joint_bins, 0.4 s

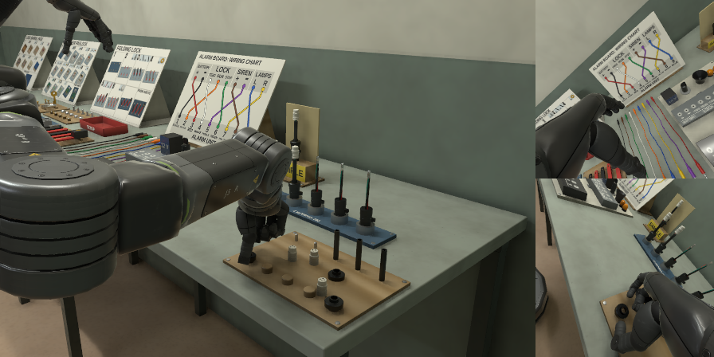R joints 106 103 -102 122 105 -53 -25, 355 -371 819, -6 7 -100, 77 63 0, 28, tips 16 17 107, 16 76 108, 6 43 74, -10 40 66, -21 39 59. L joints 115 71 -58 108 87 -104 35, 438 361 1105, 0 0 -100, -100 0 0, 96, tips 15 12 123, 21 -106 124, 4 -106 125, -13 -107 122, -28 -104 102. Torso joints 178. Base. Camera -113 -926 1197, 64 70 -32, 74 -68 0

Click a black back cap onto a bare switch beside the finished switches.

126 133 129 128 131 132 147 73 128 128 128 128 128 128 128 128 128 128 128 128 128 128 128 128 128 128 128 128 128 128 255 128 128 128 128 128 128 128 128 128 128 128 128 128 128 128 128 128 128 128
